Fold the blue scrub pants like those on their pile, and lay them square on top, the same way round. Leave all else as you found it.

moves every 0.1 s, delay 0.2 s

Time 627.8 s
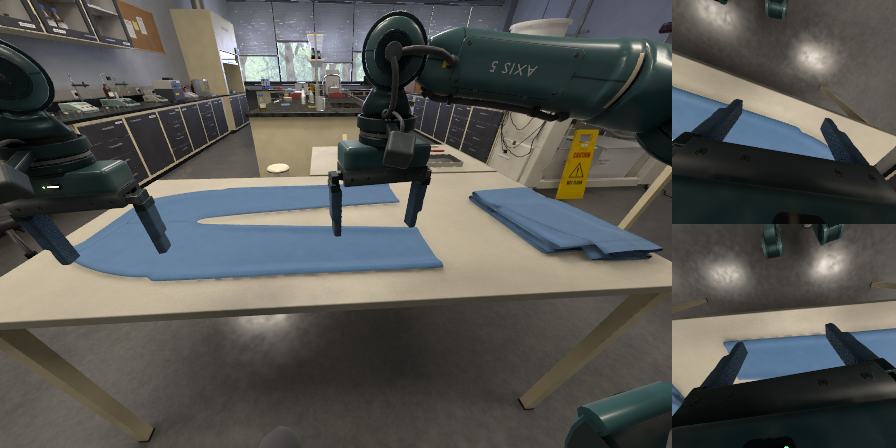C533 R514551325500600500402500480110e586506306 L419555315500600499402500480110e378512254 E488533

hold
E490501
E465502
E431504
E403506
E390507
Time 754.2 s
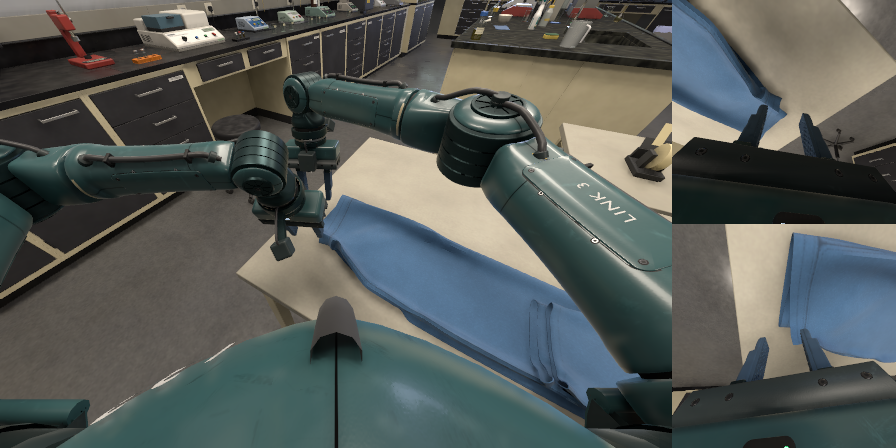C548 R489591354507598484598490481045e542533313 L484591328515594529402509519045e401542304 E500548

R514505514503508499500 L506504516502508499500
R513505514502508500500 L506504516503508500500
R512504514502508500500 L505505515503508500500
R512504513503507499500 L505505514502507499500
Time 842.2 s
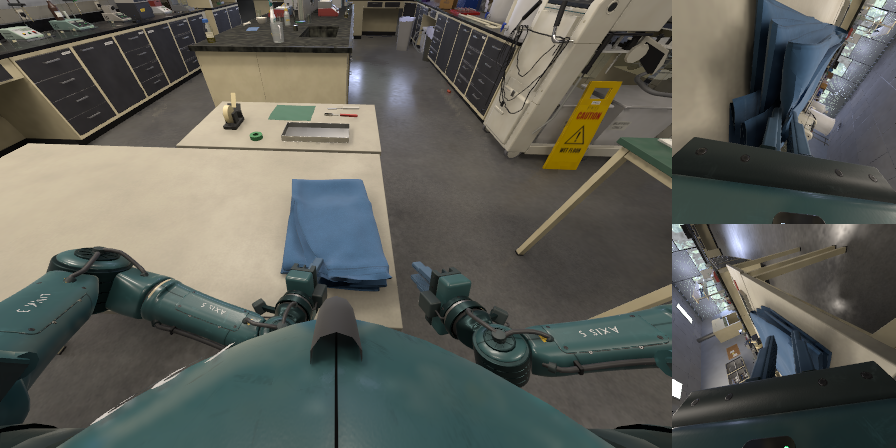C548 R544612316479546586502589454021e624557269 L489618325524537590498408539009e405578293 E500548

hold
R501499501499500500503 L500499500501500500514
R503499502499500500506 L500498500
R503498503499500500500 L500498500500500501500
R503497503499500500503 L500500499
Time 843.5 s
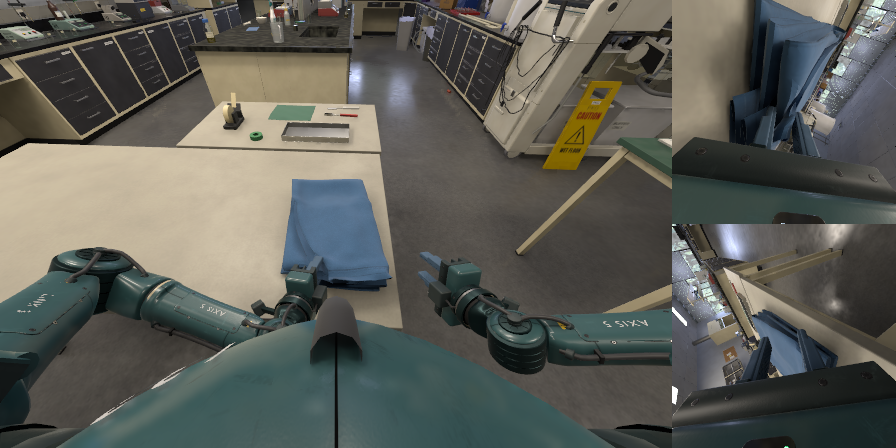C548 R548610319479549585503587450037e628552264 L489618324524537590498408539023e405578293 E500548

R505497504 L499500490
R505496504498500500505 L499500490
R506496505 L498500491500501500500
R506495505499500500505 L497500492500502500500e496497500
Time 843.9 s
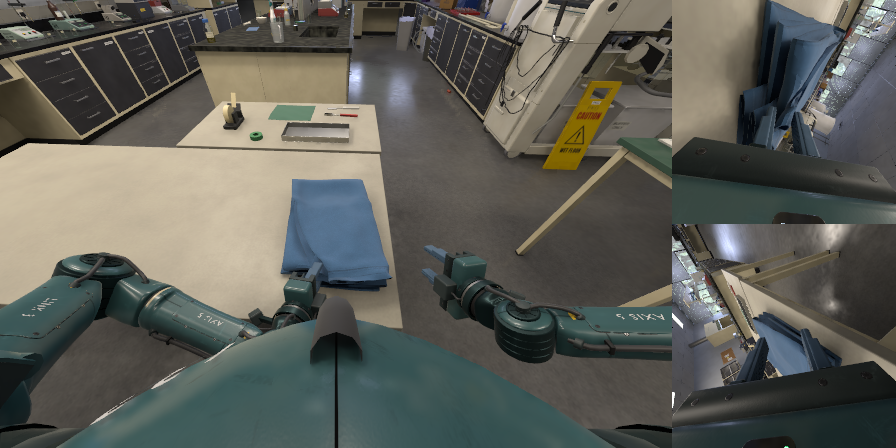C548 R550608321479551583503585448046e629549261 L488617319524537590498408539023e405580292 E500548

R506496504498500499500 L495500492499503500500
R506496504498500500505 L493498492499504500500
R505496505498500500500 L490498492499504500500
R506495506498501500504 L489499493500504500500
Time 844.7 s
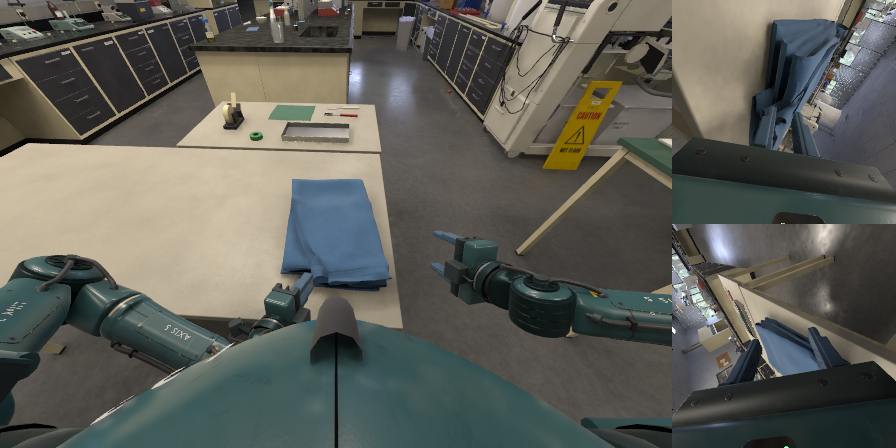C548 R555605325480556581503582443065e631545256 L482617312533538586502408540023e396575288 E500548

R506495505498500500500 L484495501499509501500
R506495505498500500505 L483494501499509501503e469476474
R506495505 L482493502498509500500e468477466
R506496504499500500505 L482492503498510500500e471476464
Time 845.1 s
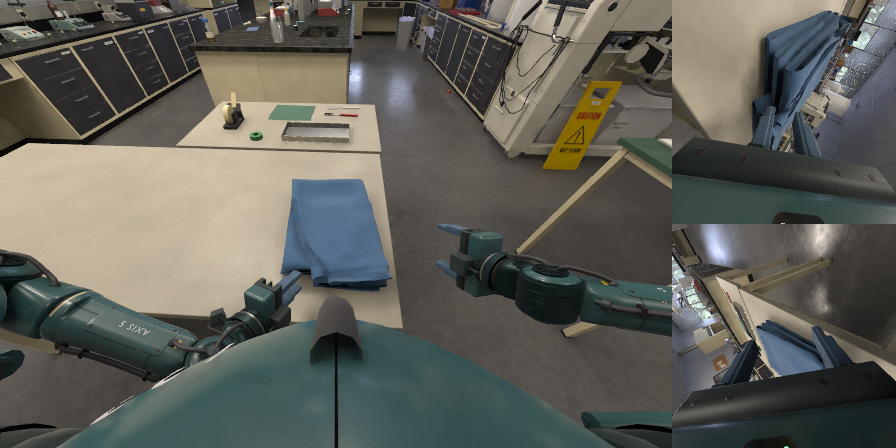C548 R558603327480558579504581441075e632543253 L477615312542540582507409541026e385565283 E500548

R506496504498500500500 L482492504499510501500
R506496505498500500504 L481493504499509501514
R505496505498500500500 L481493504497507501500
R505496504498500500505 L480493506497504501516
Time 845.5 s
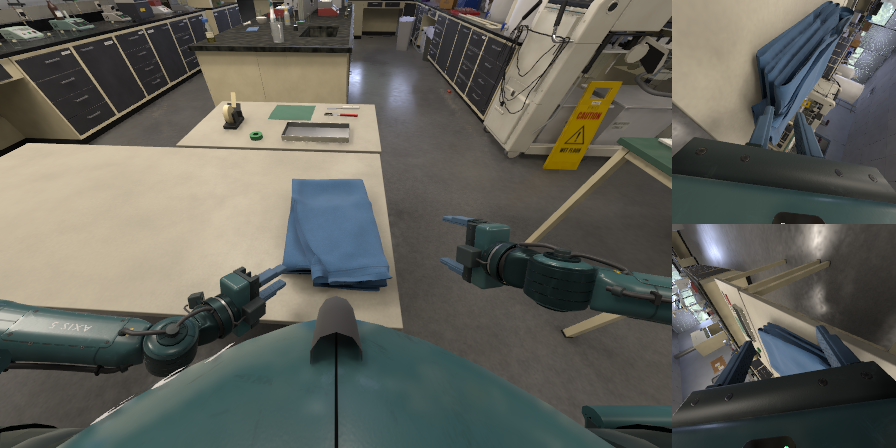C548 R560601329480560578504579439085e632542251 L469612313552542574513410542029e372554268 E500548

R506496504 L480492508497503501500
R506497504499500500504 L480492510496503502513
R505497504498500500500 L480492512496503502500
R504496504498500500503 L480492513497503502514
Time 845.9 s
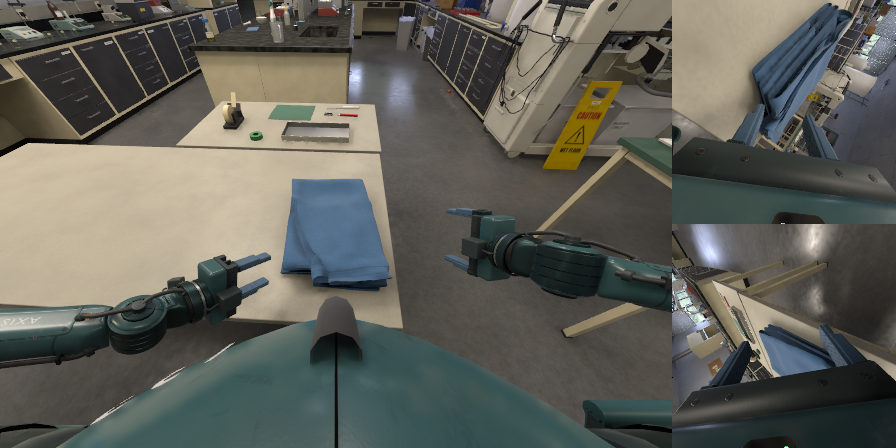C548 R563599331480562576504578437094e633541249 L460608316558546567519412544054e366546256 E500548

R503497504 L482492512498503501500
R503498503 L485493511498503501500
R503498502499500500503 L487494511498502501511
R503498502 L489495510498501501500
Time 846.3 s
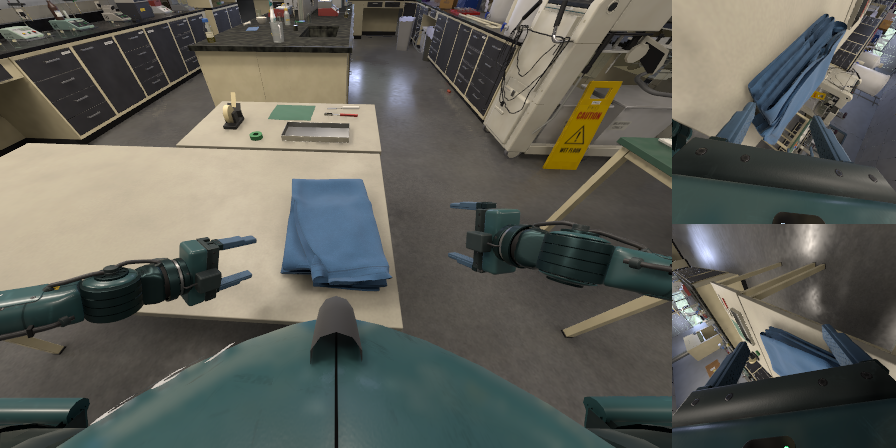C548 R565598333480564574504576435101e633540248 L452605321560551562523415547076e365541249 E500548

L490496508498501501500
R501499501 L491496507499501501500
R502499501 L492496507499501501500
R502499501 L491496507499501501500
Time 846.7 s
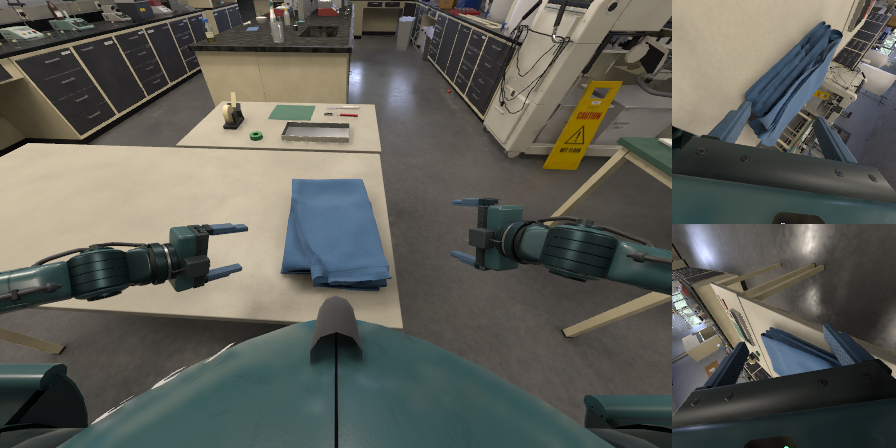C548 R566597334480565574504575435104e633540248 L446602325561553559525417549087e364538248 E500548

R501499501499500500503 L491496508499502501511
R502499502 L488495511498502501500
R502499502 L485492515498502501500
R502498502499500500500 L483491517498503501512
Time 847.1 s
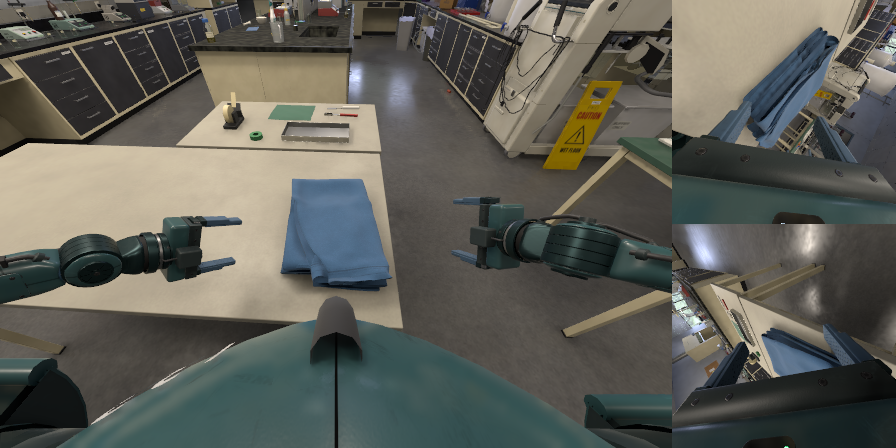C548 R567597334480565573504575434107e633540247 L443600329561555557527418550089e364538246 E500548

R503497502e500498500 L480490520497503501500e501500506
R503498502 L483491518497503501500e500499506
L491495509e500499504
Le500499502
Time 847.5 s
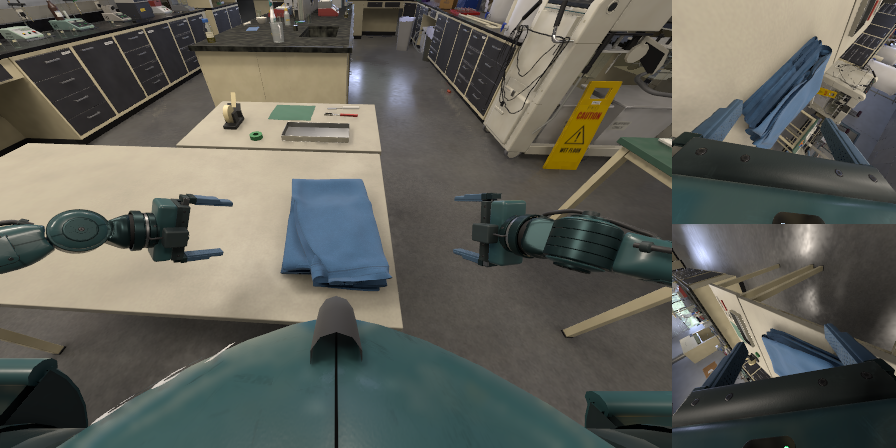C548 R568596335480566572504574433107e633539247 L435596336562558552530420552110e364537248 E500548

L500500500
hold
hold
hold
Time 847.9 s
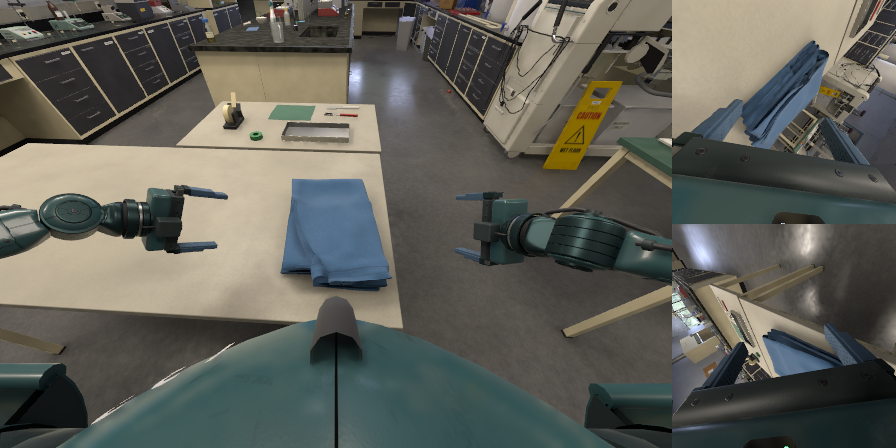C548 R568596335481566572504574433107e633539247 L433595338563559550532421553110e365537249 E500548

hold
hold
hold
hold
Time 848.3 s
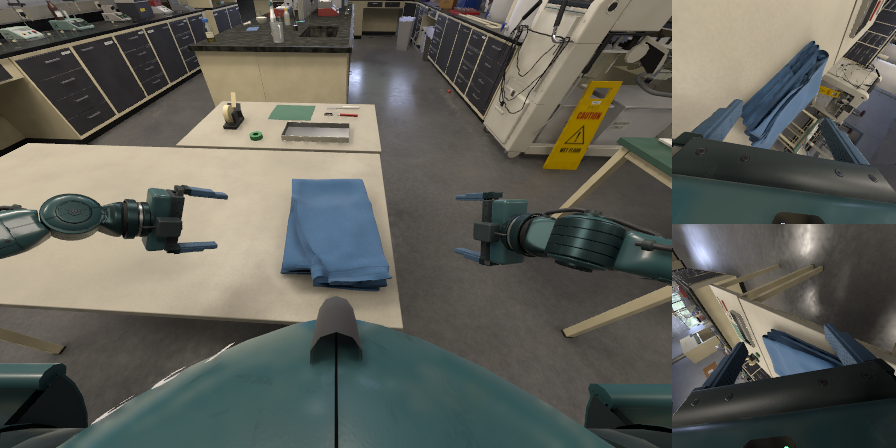C548 R568596335481566572504574433107e633539247 L433595338563559551532421553110e365537249 E500548

hold
hold
hold
hold
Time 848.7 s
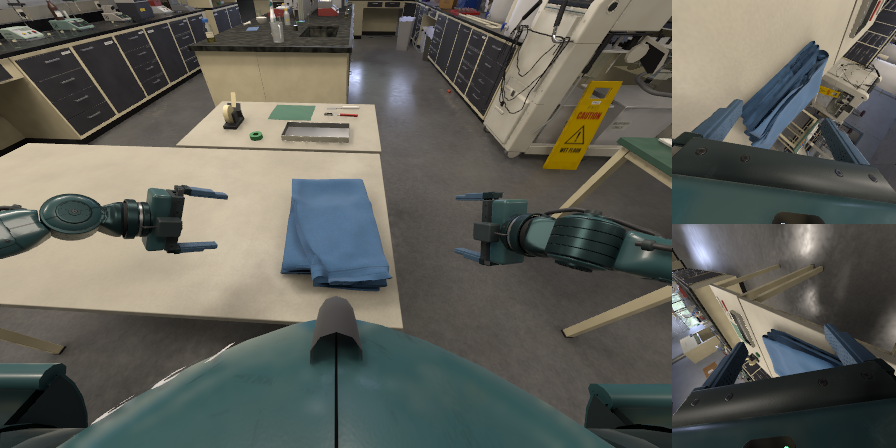C548 R568596335481566572504574433107e633539247 L433595338563559551532421553110e365537249 E500548

done
